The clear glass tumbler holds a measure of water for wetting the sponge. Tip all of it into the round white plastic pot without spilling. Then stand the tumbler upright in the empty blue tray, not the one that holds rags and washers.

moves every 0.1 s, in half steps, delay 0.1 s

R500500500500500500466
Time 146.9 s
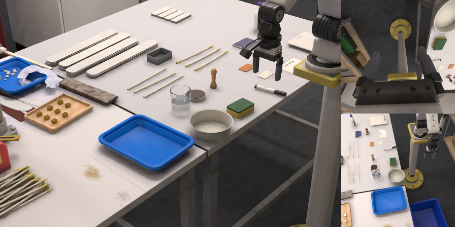C532 R570709629500600500427500568068

R495502504
R489506512
R479512527
R465518540
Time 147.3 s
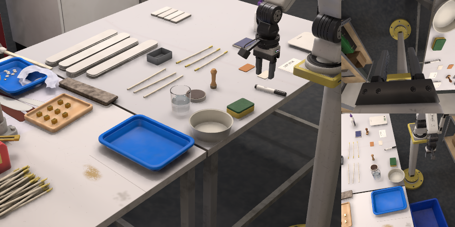C532 R567711632500600500427500568034

R451524558500498500500
R442530576500496500500
R437532584500494500500
R436532582500492500500
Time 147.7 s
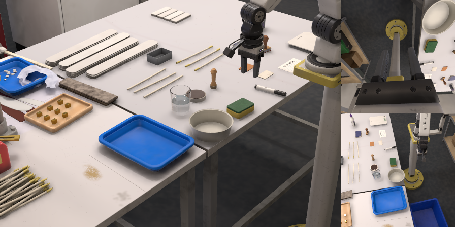C532 R556717647500600499425500566034

R437530580500488500500
R436530582502488501500
R435532579502486501500
R435534576500484500500
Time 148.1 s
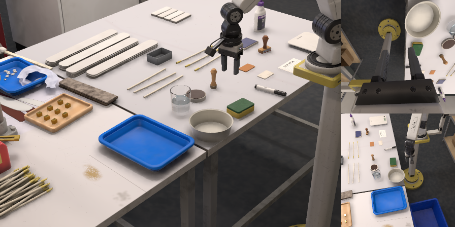C532 R544722662500600500420501561034

R433538575500482500500
R432542577500480500500
R434544578501476498500
R438546578501476498500
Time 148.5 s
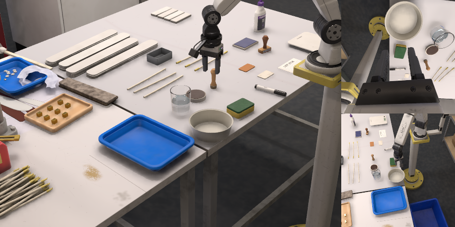C532 R530731678501600499413502549034

R442546580500474500500
R443544581500472500500
R444544576500468500500
R443546574501468498500
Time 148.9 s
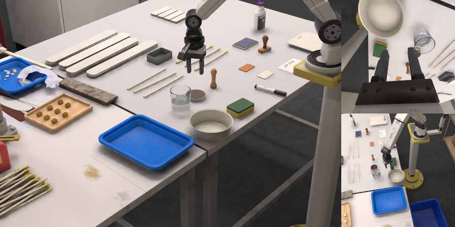C532 R517740695503600499405503530034

R445550573501466498500
R447554574499464497500
R447556569498466499500
R448560560500470500500
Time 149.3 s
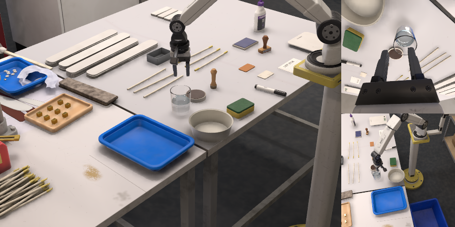C532 R505751711505600499400505505034

R457558547500478500500
R471554534500488500500
R483542523500494500500
R491530513
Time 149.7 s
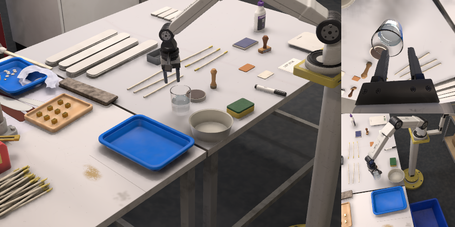C532 R497763720505600500401505491034

R497516505
hold
R500500500
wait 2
R500506500
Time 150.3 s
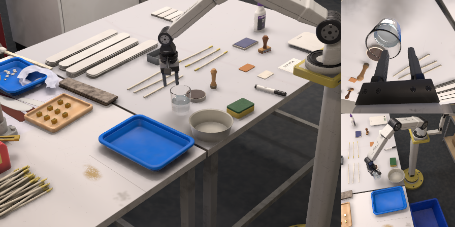C532 R497766722505600500401505491034

R501516503
R500534504
R497554505
R498558504
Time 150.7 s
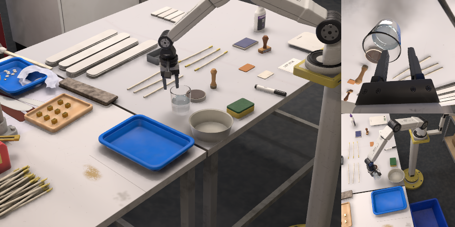C532 R497771722505600500401505491034

R501552503
R501538503
R499526502
R499512502
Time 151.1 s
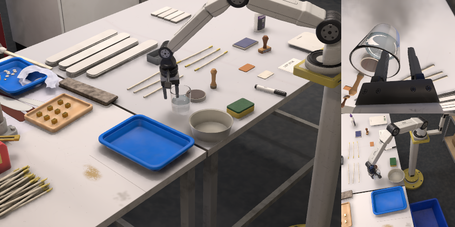C532 R497781723505600500401505491034

R500504500
hold
hold
R500500500500500500466
hold
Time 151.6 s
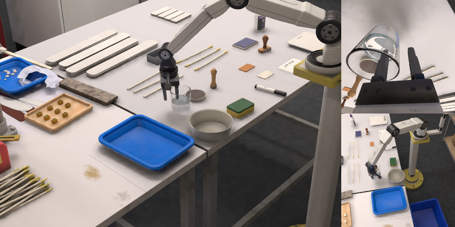C532 R496782723505600500401505491030

hold
hold
R500498500
R500492500
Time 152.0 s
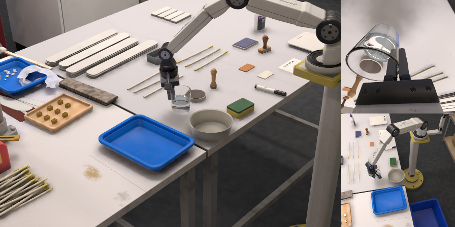C532 R497782723505600500401505491003

R500480500
R499458502
R501444503
R502436501
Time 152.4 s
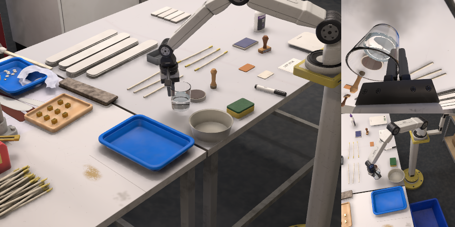C532 R497775723505600500401505491003

R501440498
R496454498
R496472498
R498486499
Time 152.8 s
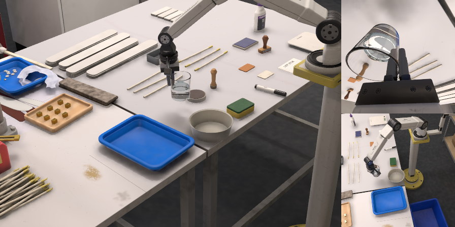C532 R496766723505600500401505491003

hold
hold
hold
R502496496500504500500
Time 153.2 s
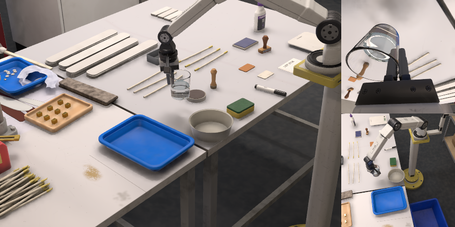C532 R496766723505600500401505491003

R504494493501508503500
R507492488502516505500
R510492485501524507500
R515492481501530512500
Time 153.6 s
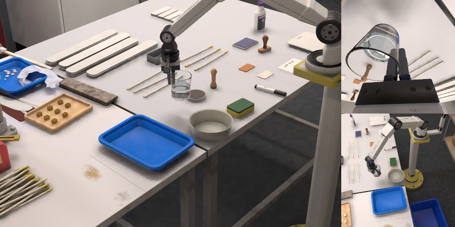C532 R498765721501600500400501502003

R517490480501532514500
R521490477501534514500
R521490477502534513500
R523488478504534514500
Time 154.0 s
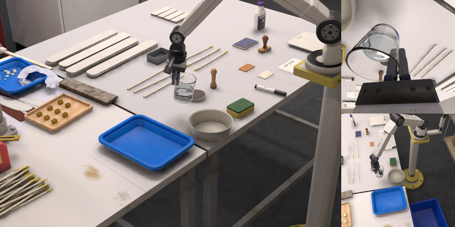C532 R501763717491600502403491524003

R523488478506534514500
R526488477508532515500
R528490477508532515500
R526490480509528514500
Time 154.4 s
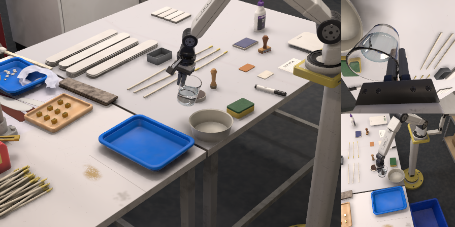C532 R506761712481598510413478545003

R521490482508524511500
R517490484508522511500
R518492487508520511500
R520492488508518511500
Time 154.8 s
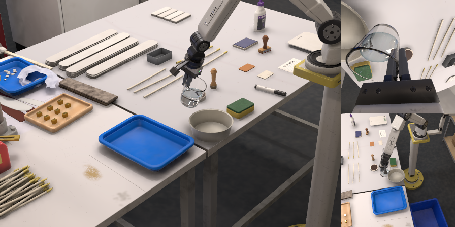C532 R511760708474594520425467557003

R518494487508518511500
R518494487510518510500
R519492485512518511500
R522492484513518514500
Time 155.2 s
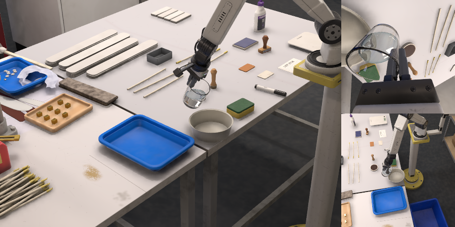C532 R515758705470590532437456564003

R522492484518518517500
R521492482524516519500
R516496483525512520500
R511500488525508520500
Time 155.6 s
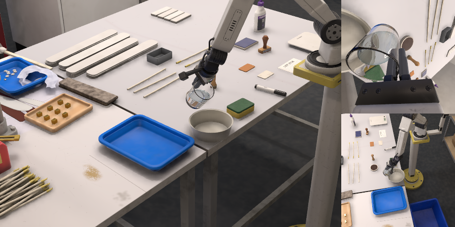C532 R519757702463580547450440562003

R506502492524504519500
R506500494520500517500
R506500494521500516500
R506500492521500516500
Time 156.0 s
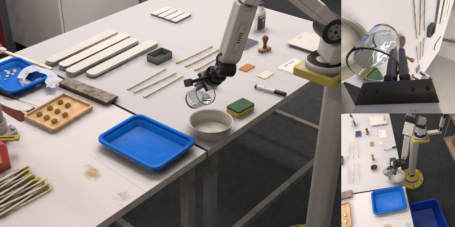C532 R521758700453563562461423550003

R506500492521500516500
R506502492521500516500
R506504492521500516500
R507504490521500516500
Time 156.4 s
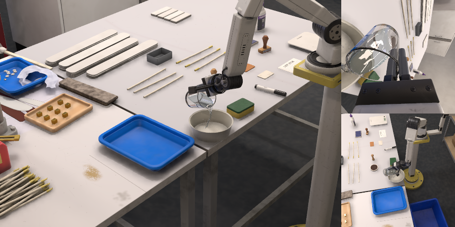C532 R522758698448549569470413539003

R507502490521500516500
R507502488521500516500
R507502488521500516500
R508500489521500516500
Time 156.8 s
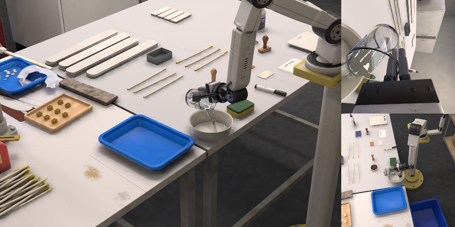C532 R523759696442529576482404523003

R510496490521500516500
R510494490521500516500
R509492487523500517500
R512492486525500518500
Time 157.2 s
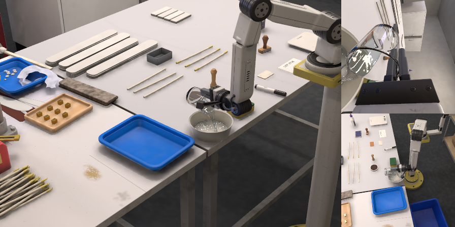C532 R525759694440513579492401510003

R516492483525500520500
R517490482527500521500
R514492482525500520500
R508496484523500517500
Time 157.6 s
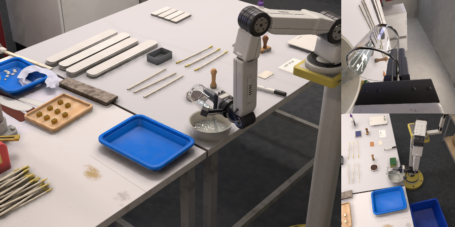C532 R528757690440486579508401489003

R506498489517500511500
R504498493510500507500
R502498496504500505500
hold
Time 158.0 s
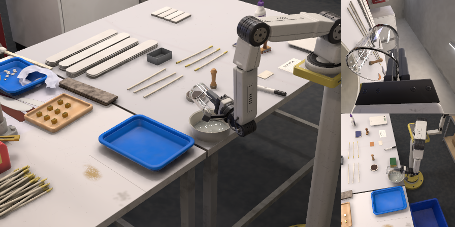C532 R529757688441476577514403481003

R500498500502500501500
hold
hold
hold
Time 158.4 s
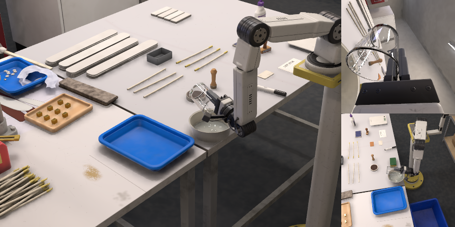C532 R529756688441476577514403481003

hold
hold
hold
hold
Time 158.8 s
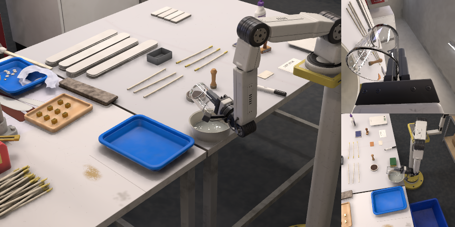C532 R529756688441476577514403481003

hold
hold
hold
hold
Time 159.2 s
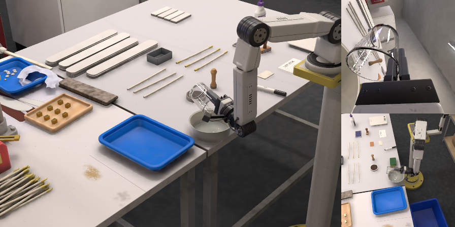C532 R529756688441476577514403481003

hold
hold
hold
hold
